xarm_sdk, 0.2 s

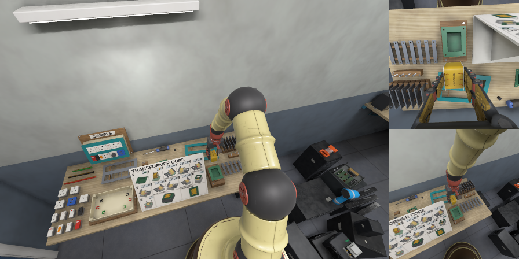R 598 -77 902, 1 1 -100, -3 100 1, 46. Base. Camera 57 173 1828, 64 -15 -75, -22 -97 0
arm.set_servo_cartesian([598.1, -77.2, 901.8, 179.6, 0.7, -178.1])
arm.set_gripper_position(295)
base.move(0.0, 0.0, 0.0)

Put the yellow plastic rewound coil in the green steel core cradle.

arm.set_servo_cartesian([557.5, -78.8, 896.3, 179.8, 0.3, -178.1])
arm.set_gripper_position(258)
base.move(0.0, -0.1, 0.0)
